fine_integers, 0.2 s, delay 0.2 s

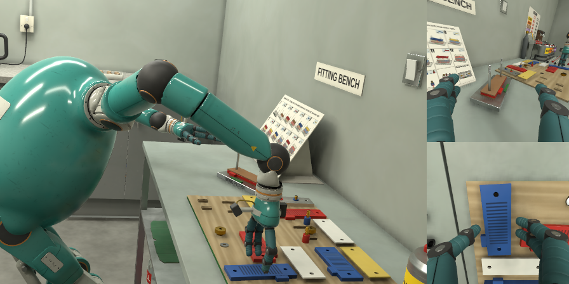R 257 -698 50, 0 0 -100, 30 95 0, 60, tips 0 -39 146, 12 39 147, -12 38 147. L 559 19 129, 42 -90 -8, -91 -42 0, 126, tips 0 75 145, 12 -74 147, -12 -74 147. Base. Camera -479 -1547 583, 54 80 -24, 84 -53 11
25722,-69828,5010,4744,31038,-10,6036,0,-3893,14574,1152,3858,14651,-1152,3848,14670,55896,1946,12880,15949,-10237,14671,12610,0,7511,14546,1152,-7406,14655,-1152,-7406,14655,0,0,0

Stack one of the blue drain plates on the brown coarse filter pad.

25606,-69919,4024,4744,31030,-11,6391,0,-4047,14571,1152,3971,14649,-1152,3961,14669,55898,1945,12885,15948,-10238,14672,12610,0,7513,14545,1152,-7409,14653,-1152,-7409,14653,-11,-1,0
